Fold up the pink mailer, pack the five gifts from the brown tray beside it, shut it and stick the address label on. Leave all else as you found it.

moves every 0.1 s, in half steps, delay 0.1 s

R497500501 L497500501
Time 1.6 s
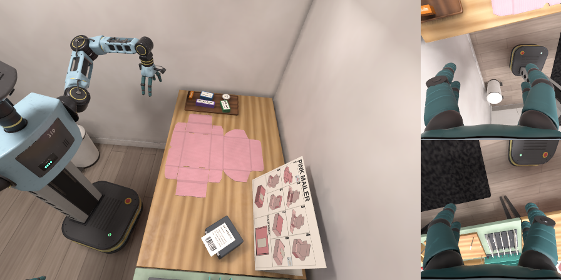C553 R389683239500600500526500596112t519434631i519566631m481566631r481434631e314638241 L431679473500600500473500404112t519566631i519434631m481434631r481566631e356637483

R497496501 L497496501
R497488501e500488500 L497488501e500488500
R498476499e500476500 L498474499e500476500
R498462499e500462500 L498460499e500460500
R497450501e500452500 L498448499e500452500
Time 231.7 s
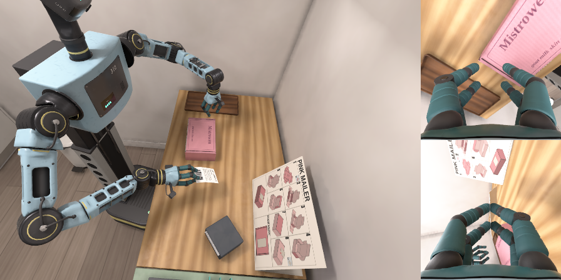C553 R495696351592530524471595492000t518493631i519504631m481506630r481494630e393654287 L513700451500600500418500443038t519527631i519473631m481473631r481527631e458647504

R491502659502516501500
R491504659500516500500
R491502659500518500500
R491502659500518500500
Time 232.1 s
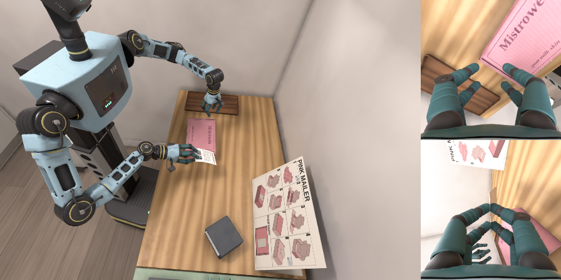C553 R494696377594531515470595495000t518493631i519504631m481506630r481494630e402669304 L513700451500600500418500443038t519527631i519473631m481473631r481527631e458647504

R490502657500518500500
R490502657500516500500
R491502656500516500500
R492500625502512501500
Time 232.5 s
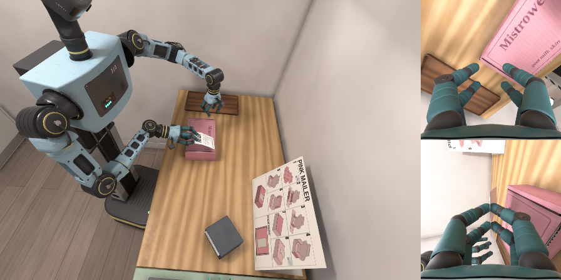C553 R493697407595531503469595498000t518493631i519504631m481506630r481494630e409680338 L513700451500600500418500443038t519527631i519473631m481473631r481527631e458647504

R493498575
R494498530
R497500505500500500500
hold
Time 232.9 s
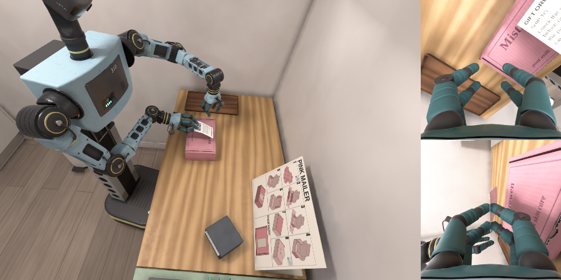C553 R492697420595531499469595500000t518493631i519504631m481506630r481494630e410679349 L513700452500600500418500443038t519527631i519473631m481473631r481527631e458647504

hold
R498498499
R498502499
R498512496
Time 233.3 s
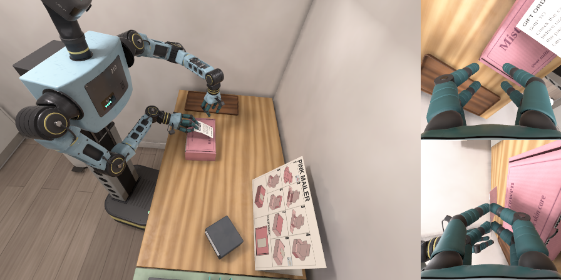C553 R492697420595531499469595500000t518493631i519504631m481506630r481494630e410679349 L513700451500600500418500443038t519527631i519473631m481473631r481527631e458647504

R498526496 L500500490
R497534498 L500506461
R498536499t500509496i500487493m500492497 L502514429
R498534499 L503518407
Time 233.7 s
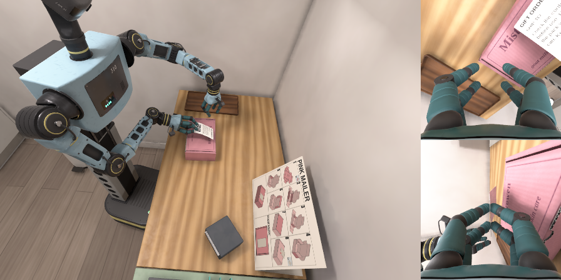C553 R492701419595531499469595500000t518493631i519504631m481506630r481494630e410679349 L513701450500600500418500443038t519527631i519473631m481473631r481527631e458648503

R497530498502500501500 L505522397
R491526499501500506500 L502528397
R487522498502500508500 L501536399
R484522499501500513500 L498544407
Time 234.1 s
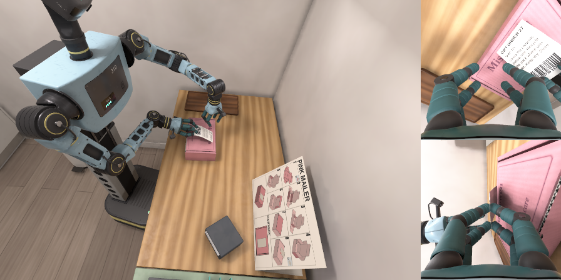C553 R492707419595532499468595500000t518493631i519505631m481506631r481494630e409679350 L515705432499600500418500443038t519527631i519473631m481473631r481527631e465656487

R484522499500500517500 L497550416
R486524500501500520500 L496544442
R488522499501500520500 L497536469
R491514499500500514500 L498526492
